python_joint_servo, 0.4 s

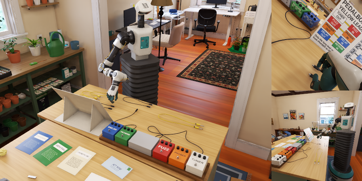R joints -16 33 119 -1 -82 64, 349 -420 52, 0 0 -100, 66 -75 0, 11, tips 18 28 106, 18 66 107, 6 43 74, -10 40 66, -22 39 59. Torso joints 430. Base. Camera 1902 -950 1051, -80 37 -48, 42 91 0
arm.servo_j([-0.271, 0.575, 2.075, -0.026, -1.436, 1.116])
arm.gripper.move(0.011)
arm.move_thumb(0.018, 0.028, 0.106)
arm.move_index(0.018, 0.066, 0.107)
arm.move_middle(0.006, 0.043, 0.074)
arm.move_ring(-0.010, 0.040, 0.066)
arm.move_little(-0.022, 0.039, 0.059)
torso.move(0.430)
base.move(0.000, 0.000, 0.000)

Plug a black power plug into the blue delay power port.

arm.servo_j([-0.270, 0.574, 2.075, -0.027, -1.437, 1.114])
arm.move_index(0.017, 0.066, 0.107)
arm.move_middle(0.006, 0.043, 0.073)
arm.move_ring(-0.010, 0.040, 0.065)
arm.move_little(-0.021, 0.039, 0.059)
base.move(-0.019, -0.013, 0.000)
